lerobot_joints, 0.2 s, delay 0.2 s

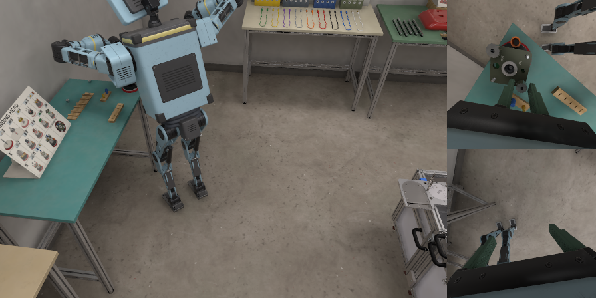R joints -11 117 19 135 98 -64 54, 330 -332 992, 0 1 -100, 0 -100 -1, 110. L joints 113 41 -104 128 -95 79 160, 359 150 948, 0 0 -100, -96 28 0, 29. Torso joints 467. Base. Camera -1572 639 2107, 61 -38 -70, -55 -84 -2
{"right_j1.pos": -11.3, "right_j2.pos": 117.1, "right_j3.pos": 18.8, "right_j4.pos": 135.1, "right_j5.pos": 98.4, "right_j6.pos": -63.7, "right_j7.pos": 54.4, "right_grip.pos": 100, "left_j1.pos": 112.7, "left_j2.pos": 41.1, "left_j3.pos": -104.3, "left_j4.pos": 127.6, "left_j5.pos": -94.6, "left_j6.pos": 78.9, "left_j7.pos": 160.2, "left_grip.pos": 27, "t1.pos": 467.0, "forward.pos": 0.0, "left.pos": 0.0, "turn_left.pos": 0.0}

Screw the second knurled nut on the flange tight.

{"right_j1.pos": -11.2, "right_j2.pos": 117.0, "right_j3.pos": 18.8, "right_j4.pos": 135.1, "right_j5.pos": 98.4, "right_j6.pos": -63.8, "right_j7.pos": 54.4, "right_grip.pos": 100, "left_j1.pos": 112.8, "left_j2.pos": 41.1, "left_j3.pos": -104.4, "left_j4.pos": 127.6, "left_j5.pos": -94.5, "left_j6.pos": 78.8, "left_j7.pos": 166.3, "left_grip.pos": 0, "t1.pos": 466.8, "forward.pos": 0.0, "left.pos": 0.1, "turn_left.pos": 0.0}
